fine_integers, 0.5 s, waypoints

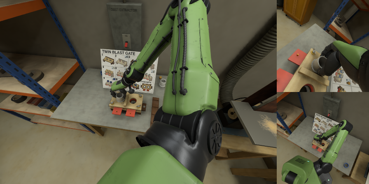R 428 -246 110, 3 -2 -100, 86 52 1, 39, tips 15 18 124, 25 71 125, 7 73 125, -10 43 55. Base. Head -49 52. Camera 100 -57 602, 41 -47 -78, -75 -66 0
42835,-24592,11010,15261,27062,-67,3870,1454,1827,12444,2463,7143,12503,681,7253,12469,-1004,4303,5530,0,0,0,-8495,9004

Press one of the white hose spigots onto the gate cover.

42875,-24502,9952,15253,27056,-55,2393,1664,4698,11649,2237,5724,12141,601,5758,11961,-1006,4306,5523,-2,0,2,-8490,9004
